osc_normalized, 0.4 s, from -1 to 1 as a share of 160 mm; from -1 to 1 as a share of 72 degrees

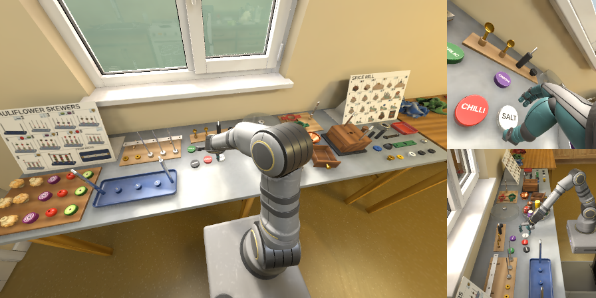R 494 59 40, 0 0 -100, 87 -50 0, 56, tips 12 5 105, 18 73 106, 4 73 105. Base. Camera 16 143 636, 64 -13 -75, -20 -98 0

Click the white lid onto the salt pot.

[0.005, 0.001, -0.121, 0.000, 0.000, 0.000, -0.41, 0.000, 0.000, 0.000, 0.000, 0.000, 0.000, 0.000, 0.000, 0.000, 0.000, 0.000, 0.000]
